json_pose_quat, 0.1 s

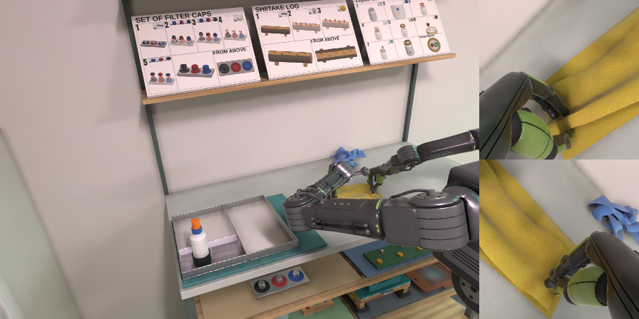R 584 -102 17, 4 2 -100, 98 21 5, 0, tips 15 51 122, 23 45 124, 6 51 125, -10 43 56, -22 42 51. L 588 108 16, 6 0 -100, -100 8 -6, 19, tips 15 -32 123, 24 -63 125, 6 -69 125, -10 -41 62, -21 -40 56. Base. Camera -330 694 699, 88 -23 -41, -28 -95 -9
{"right": {"position": [0.584, -0.102, 0.017], "rotation": [0.012, 0.628, 0.778, 0.020], "gripper": 0.000, "thumb": [0.015, 0.051, 0.122], "index": [0.023, 0.045, 0.124], "middle": [0.006, 0.051, 0.125], "ring": [-0.010, 0.043, 0.056], "little": [-0.022, 0.042, 0.051]}, "left": {"position": [0.588, 0.108, 0.016], "rotation": [0.020, -0.679, 0.734, -0.021], "gripper": 0.019, "thumb": [0.015, -0.032, 0.123], "index": [0.024, -0.063, 0.125], "middle": [0.006, -0.069, 0.125], "ring": [-0.010, -0.041, 0.062], "little": [-0.021, -0.040, 0.056]}, "base": [0.000, 0.000, 0.000]}

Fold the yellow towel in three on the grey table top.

{"right": {"position": [0.583, -0.101, 0.015], "rotation": [0.011, 0.627, 0.778, 0.019], "thumb": [0.019, 0.077, 0.108], "index": [0.018, 0.032, 0.117], "middle": [0.005, 0.035, 0.115], "ring": [-0.010, 0.042, 0.056], "little": [-0.021, 0.041, 0.051]}, "left": {"position": [0.588, 0.108, 0.015], "rotation": [0.019, -0.679, 0.734, -0.020], "gripper": 0.022, "thumb": [0.015, -0.030, 0.124], "index": [0.024, -0.064, 0.125], "middle": [0.006, -0.069, 0.124], "ring": [-0.010, -0.040, 0.065], "little": [-0.021, -0.040, 0.059]}}
